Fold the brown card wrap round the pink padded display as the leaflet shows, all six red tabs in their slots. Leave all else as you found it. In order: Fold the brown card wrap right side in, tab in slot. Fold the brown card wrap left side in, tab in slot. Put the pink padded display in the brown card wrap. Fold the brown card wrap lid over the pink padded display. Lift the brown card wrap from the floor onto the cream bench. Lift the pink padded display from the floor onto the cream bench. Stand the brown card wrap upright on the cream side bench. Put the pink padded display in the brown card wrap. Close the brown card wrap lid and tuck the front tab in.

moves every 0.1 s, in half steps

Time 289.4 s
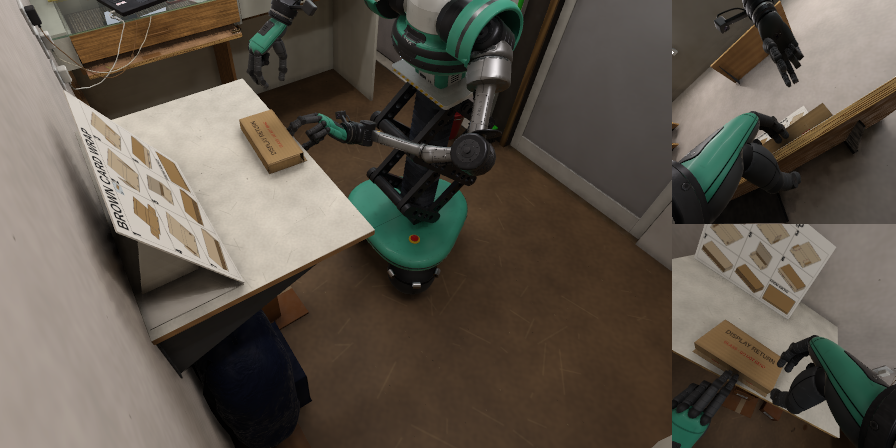C550 R457650502508599489415501447034t515523624i524571625m506571625r490541566l478539559e469617605 L471690489415528455525596513055t515488625i524418626m506418626r490460566l479461559e585681463

L500500500
hold
R500494513497500504500t500494500i500505500m500505500 L516496509
R501486536496502509500t500489500i500511500m500511500 L550492525
R504480550492504511500t500484500i500515500m500515500 L577484529
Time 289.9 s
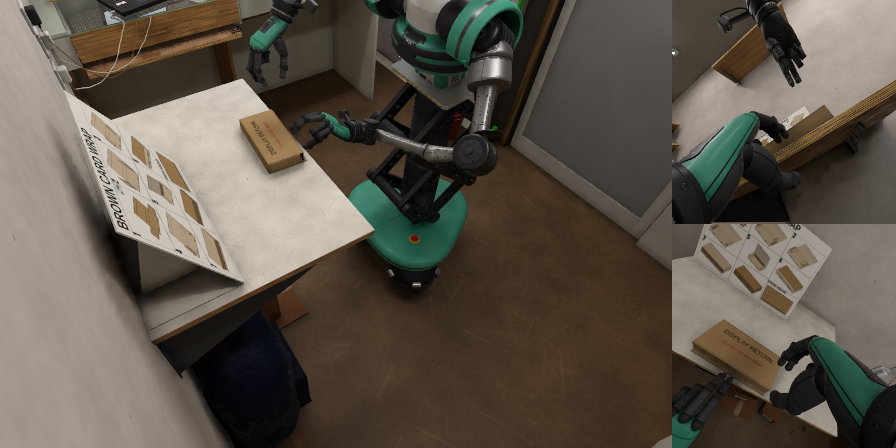C550 R457649505505599487415498448044t515518625i524577625m506577625r490541566l478539559e468616609 L476689491415528455525596513055t515488625i524418626m506418626r490460566l479461559e587681463

R505482547494502510500t500482500i500517500m500517500 L587476518e555482479
R503488530497502506500i500512500m500512500 L584472504e556472477
R500494512 L576476497e553472480
R500498500500500500500 L562478496e547474486
